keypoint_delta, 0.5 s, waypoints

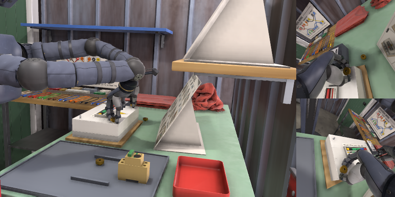R -116 271 951, 0 100 1, -58 -1 81, 24, tips 15 27 125, 24 65 125, 6 66 125, -10 40 66, -22 39 60. L -57 272 1218, 0 100 0, 12 0 -99, 24, tips 14 -27 125, 24 -63 126, 7 -69 127, -10 -40 66, -22 -39 60. Base. Camera 1192, 1 19 98, 100 -5 0

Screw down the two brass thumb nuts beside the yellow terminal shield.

R498500500486499510522500486t500508498i499495499m500498499r500500497l501500497 L500501499489499520510499480t503484496i499507498m499511496r500500496l501500497 B500500500
